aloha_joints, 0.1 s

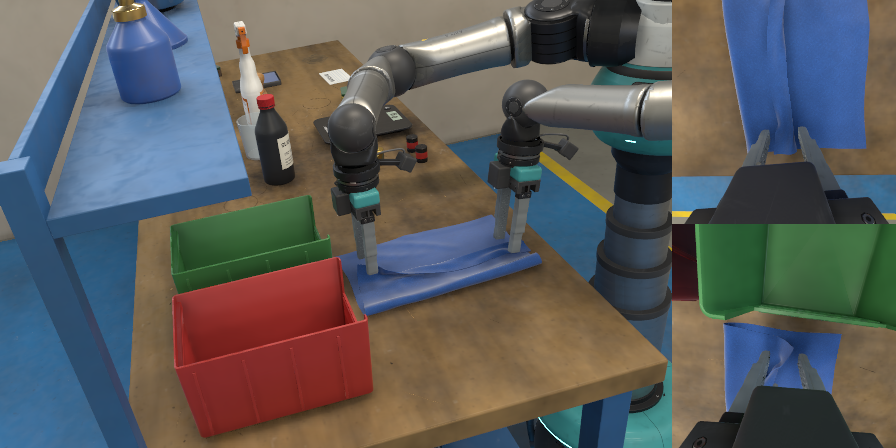R joints 76 59 -74 81 82 -93 64, 451 -343 41, 0 0 -100, -68 -73 0, 38. L joints 89 -7 -97 97 -100 82 -117, 298 -163 28, 13 -6 -99, -68 -74 -4, 38. Torso joints 253. Camera 1175 119 622, -70 -50 -51, -52 85 -12
[1.555, -0.117, -1.694, 1.700, -1.750, 1.424, -2.048, 0.48, 1.330, 1.028, -1.298, 1.419, 1.440, -1.615, 1.118, 0.48, 0.253]

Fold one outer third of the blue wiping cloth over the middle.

[1.541, -0.121, -1.713, 1.698, -1.766, 1.414, -2.043, 0.48, 1.303, 1.020, -1.303, 1.408, 1.427, -1.583, 1.115, 0.48, 0.253]
